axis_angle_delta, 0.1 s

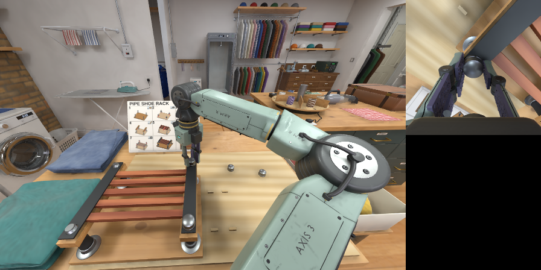R 630 -108 157, 0 0 -100, -44 90 0, 29. Base. Camera 241 -28 511, 81 -26 -52, -31 -95 0

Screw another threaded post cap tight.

position: 0.0 0.1 0.1; rotation: 0.00 0.00 -1.00 21.5; gripper: 0.0
base: 0.0 0.0 0.0
